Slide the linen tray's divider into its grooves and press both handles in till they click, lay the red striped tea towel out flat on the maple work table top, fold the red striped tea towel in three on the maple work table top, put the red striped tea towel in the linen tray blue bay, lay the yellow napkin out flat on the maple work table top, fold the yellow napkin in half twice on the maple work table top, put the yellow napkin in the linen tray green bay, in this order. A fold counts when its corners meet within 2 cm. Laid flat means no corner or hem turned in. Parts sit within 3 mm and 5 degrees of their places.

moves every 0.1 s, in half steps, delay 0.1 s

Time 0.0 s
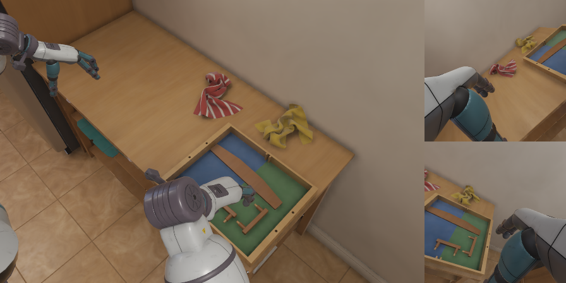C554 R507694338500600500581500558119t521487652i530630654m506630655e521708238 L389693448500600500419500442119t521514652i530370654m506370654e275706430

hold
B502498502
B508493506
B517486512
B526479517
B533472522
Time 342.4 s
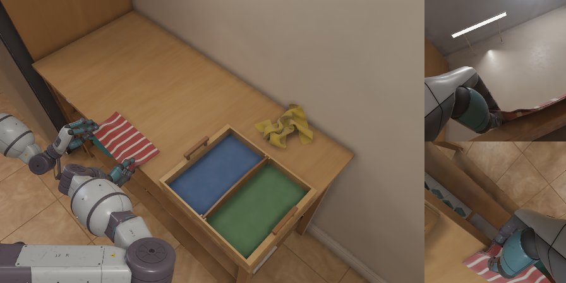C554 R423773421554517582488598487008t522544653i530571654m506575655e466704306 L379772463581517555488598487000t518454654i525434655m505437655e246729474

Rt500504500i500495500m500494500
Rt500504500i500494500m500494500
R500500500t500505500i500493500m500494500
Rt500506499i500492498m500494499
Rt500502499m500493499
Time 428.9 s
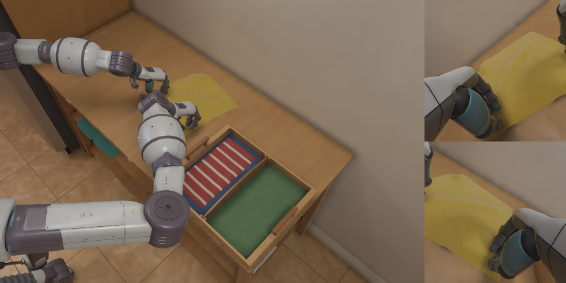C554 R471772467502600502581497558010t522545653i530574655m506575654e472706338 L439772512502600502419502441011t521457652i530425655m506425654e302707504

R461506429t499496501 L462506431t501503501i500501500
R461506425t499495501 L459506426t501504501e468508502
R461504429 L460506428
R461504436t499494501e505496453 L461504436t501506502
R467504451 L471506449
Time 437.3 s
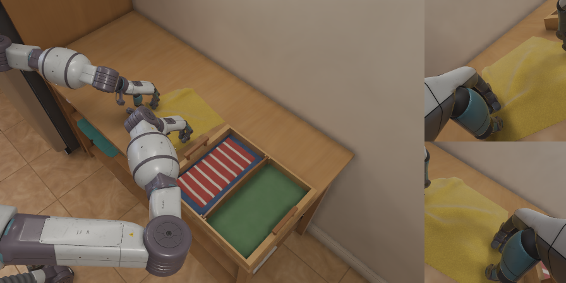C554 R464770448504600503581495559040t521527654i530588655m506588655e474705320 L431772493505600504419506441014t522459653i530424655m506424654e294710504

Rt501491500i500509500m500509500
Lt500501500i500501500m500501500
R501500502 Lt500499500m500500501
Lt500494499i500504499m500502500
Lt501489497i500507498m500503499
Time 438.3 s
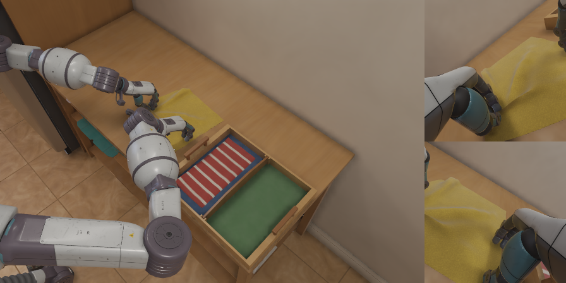C554 R464770448504600503581495558060t522518653i530598655m506598655e474704320 L431773493505600504419506441000t522448650i530431653m506430653e294710504

Lt502487495m500503499
Lt502486495i499512496m500503499
hold
R500506500
R500514500 Lt502486494i500513495m500502499
R500518500
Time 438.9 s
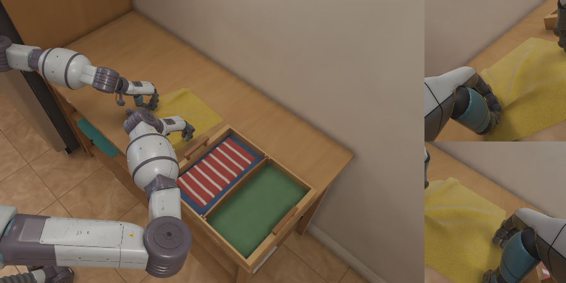C554 R464770448504600503581495558060t522518653i530598655m506598655e474705320 L431773493505600504419507441000t522447650i529430654m506433652e294710504

R500516500
R500512500
Rt500501500
hold
hold
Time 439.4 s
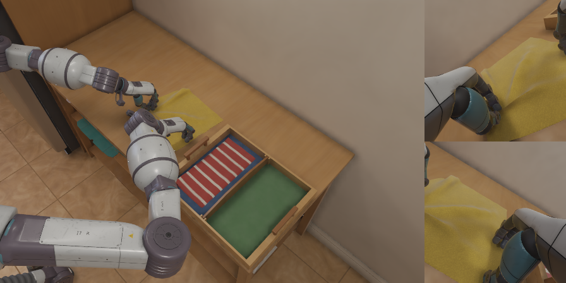C554 R464772448503600503581496558060t521517653i530598655m506598655e474706320 L431773493505600504419507441000t522446650i530430654m506433652e294710504

hold
R500512500
R500512500500500500500t500502500i500498500m500498500e501498502
Rt501503500
Rt501508499i500495499m500497499
R502512499t501503500i500497500
Rt501505500i500497500m500498500
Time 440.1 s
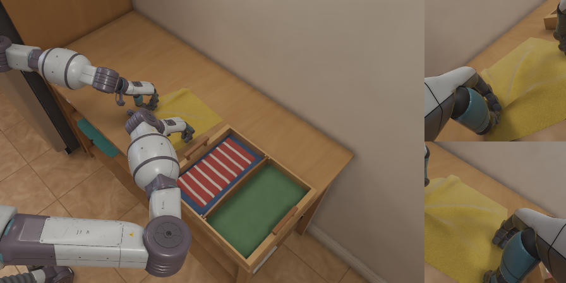C554 R463772448502600502581497559056t521519653i530594654m506596654e474705320 L431773493505600504419507441000t522446650i530430654m506433652e294710504

Rt501514499i500492499m500495499
R503512501t501519498i500489498m500494499
R503512501500500496500t502528495i500485497m500491498
Rt502524494i500487497m500491498
R503510501t501513497i500492499m500493499
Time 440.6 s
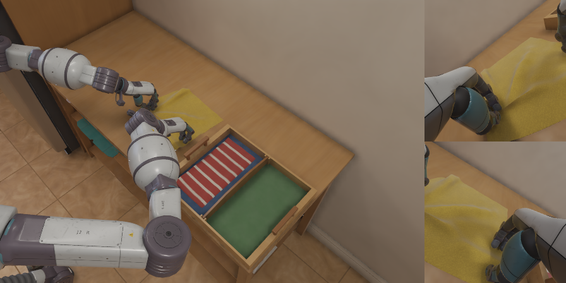C554 R464773448503600502581497559025t522538650i530580652m506587653e474705321 L431773493505600504419507441000t522446650i530430654m506433652e294710504

Rt500501501i500498501m500495501
R500502500501500497500t498483506i500511504m500503503
R500504500t498485505i500511503
Rt499490504i500504502m500501501
R499510498500500500500t500498501i500495499m500497499
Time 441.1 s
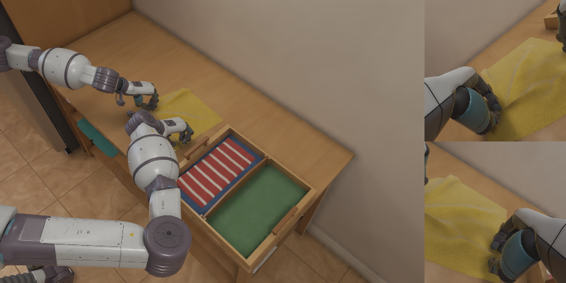C554 R464772448504600503581495558023t522541651i530583654m506585655e474705321 L431773493505600504419506441000t522446650i530430654m506433652e294710504

Rt499492502i500498500m500497500
R497510499t499494502i500499500
Rt499494501m500501500
Rt500499500i500497499m500499499
Rt501507499i500492498m500496499
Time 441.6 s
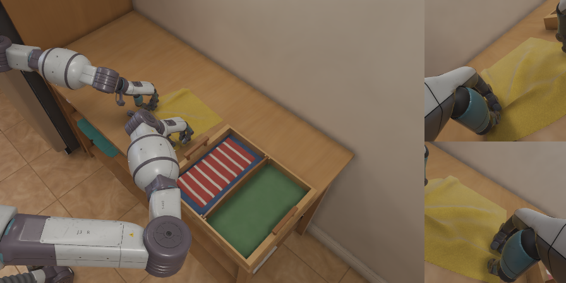C554 R464772448504600503581495558020t522541651i530581654m506583654e474705320 L431773493505600504419506441000t522446650i530430654m506433652e294710504

R499510498501500497500t501512497i500490497m500495498
Rt502519494i500487496m500493498
R503508501t502518494i500489497m500494498
Rt501513495i500491497m500494498
Rt502515494i499489496m500495499
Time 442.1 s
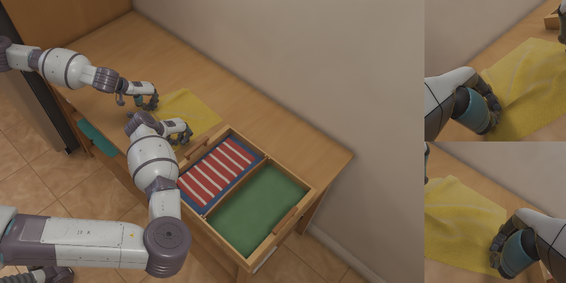C554 R464773448505600504581493558000t523553649i530571652m506574651e474706320 L431773493505600504419506441000t522446650i530430654m506433652e294710504

Rt502516494i499488496m500496499
Rm500497500
Rt502516494i500486496m500497500
R502506499t503517493i500485495m500496500
hold
Rt503518492i499484494m501496499
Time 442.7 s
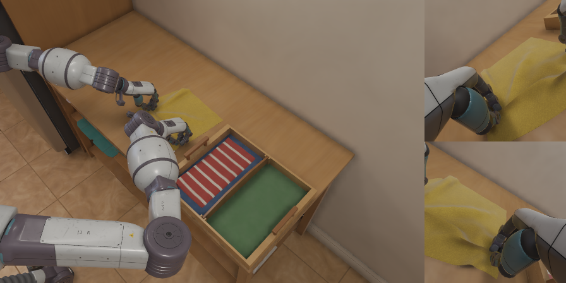C554 R465773448506600504581493558000t521554649i530570653m506570651e474706320 L431773493505600504419506441000t522446650i530430654m506433652e294710504

hold
Rt503519492
Rm500497499
Ri500484494
hold
Rt504520492i500483494
hold
R498506501m500496499 L501500502
R500502500t504521491i499483493m500495498 L501498502
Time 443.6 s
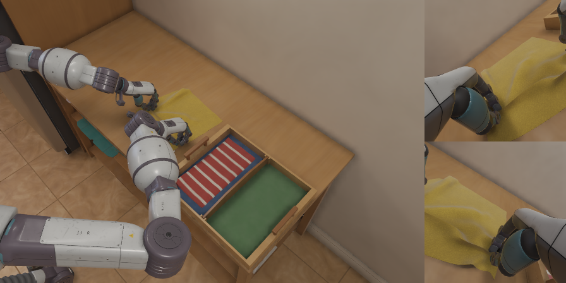C554 R465773448506600504581493558000t521554650i531569654m506568652e474706320 L431773493505600504419506441000t522446650i530430654m506433652e294710504

R500494500 L503492503
R500486500500498500500i498482493 L503484503
R501476502 L503476503500498500500e501484504
R503470501500498500500 L501472504
R506462504500498500500 L502468506502498499500
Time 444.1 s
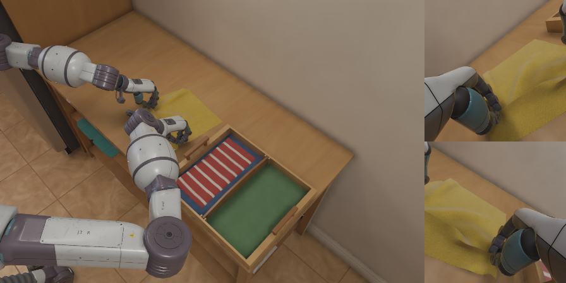C554 R465768449506600504580493559000t521554650i530569654m506567652e474704320 L431768494505600504420506441000t522446650i530430654m506433652e295708504

R508458510498496501500m500495498 L504464509500498500500
R511450517e506472510 L505454513500496500500
R513444523500498500500t504522490 L507446517
R514440525500498500500 L509444518500498500500e507468508
R514442525500496500500 L510442520500498500500
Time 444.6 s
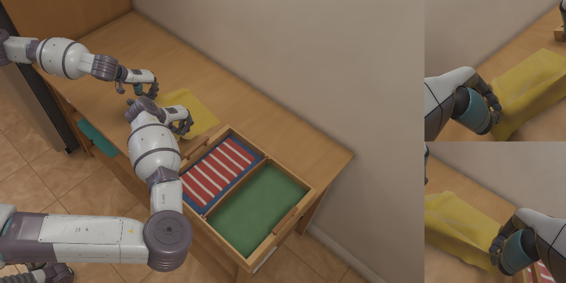C554 R467757452505600504579493561000t520554650i530569654m505567652e475699321 L433758497505600504421507439000t522446650i530430654m506433652e295704505

R515440526500496500500 L512442519500496500500
R516442528500496500500e504470520 L513442521500496500500
R516442530 L512446523500496500500
R520446533500496500500 L513446527500496500500
R522450534 L514450529e514470503
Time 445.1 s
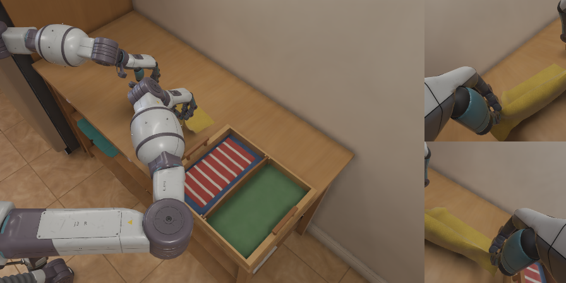C554 R471743459505600504577493563000t520554650i530569654m505567652e476692326 L436744502506600504423507437000t522446650i530430654m506433652e298697507

R523452536500496500500 L515452531501496502500
R523452536500496500500 L515448533500494500500
R521452537501496502500e499474530 L515452533
R520450539501496502500 L516448535500496500500t502486495
R520450539500494500500 L515450533499496503500
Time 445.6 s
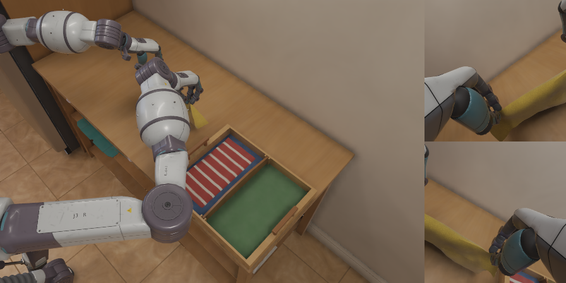C554 R477729469504600504575495566000t520554650i530569654m505567652e476685335 L440730511505600504425506434000t522446650i530430654m506433652e303690507

R520452539 L515450533499494503500
R523454540498496501500 L518450534i499514495m501503499e522468500
R527456541499496503500 L518452534500496500500
R527454541499496503500e492472540 L519452536498496501500
R529454540498496501500 L519454536499494503500t502486494m500503499
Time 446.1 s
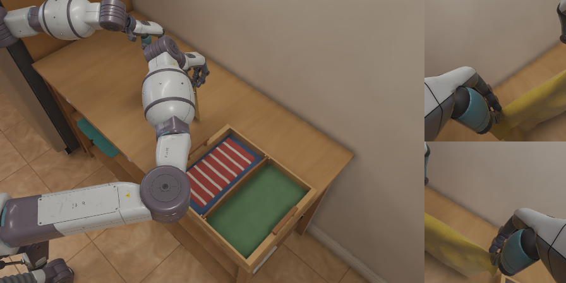C554 R483719478502600503572497569000t520554650i530569654m505567652e475682343 L443719518503600503428504431000t522446651i530430654m506433652e307684507

R525454540498496501500 L519452537499496503500
R525462540499496503500 L519458537497496503500t502485494
R525458540499496503500 L520458539497496503500
R520464535 L519464531
R514474525498498501500 L513474523500498500500
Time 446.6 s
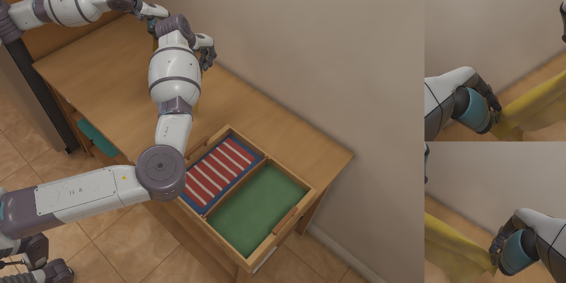C554 R489708488500600500570500572000t520554650i530569654m505567652e472675354 L448708527500600500430500428000t522446651i530430654m506433652e315677505

R508486514 L507484512500498500500
hold
hold
R500500500 L500500500
hold
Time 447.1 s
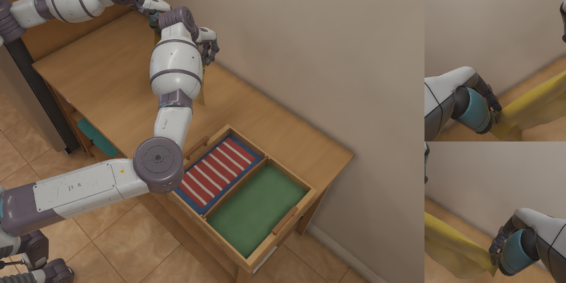C554 R491705491500600500569500572000t520554650i530569654m505567652e471674358 L450705530500600500431500428000t522446651i530430654m506433652e318675504

hold
hold
hold
hold
hold
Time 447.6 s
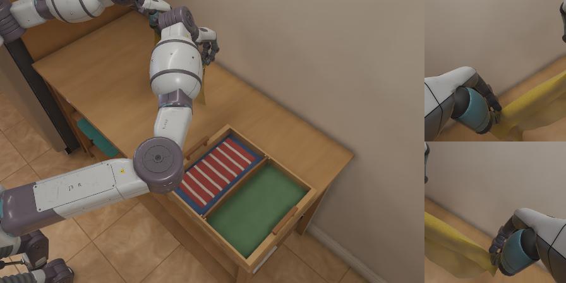C554 R491705491500600500569500572000t520554650i530569654m505567652e471674358 L450705530500600500431500428000t522446651i530430654m506433652e318675504

hold
hold
hold
hold
hold
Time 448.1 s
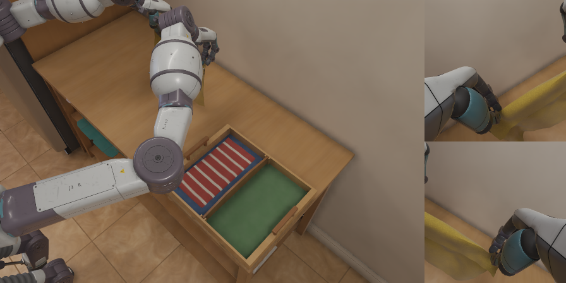C554 R491705491500600500569500572000t520554650i530569654m505567652e471674358 L450705530500600500431500428000t522446651i530430654m506433652e318675504

hold
hold
hold
hold
hold
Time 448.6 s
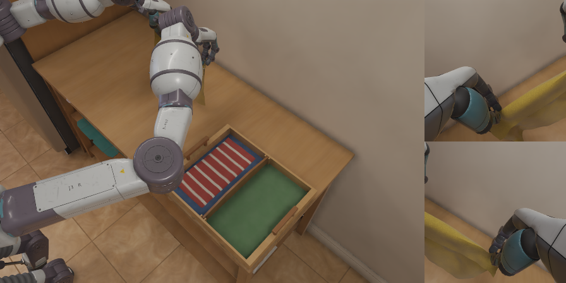C554 R491705491500600500569500572000t520554650i530569654m505567652e471674358 L450705530500600500431500428000t522446651i530430654m506433652e318675504

hold
hold
hold
hold
hold
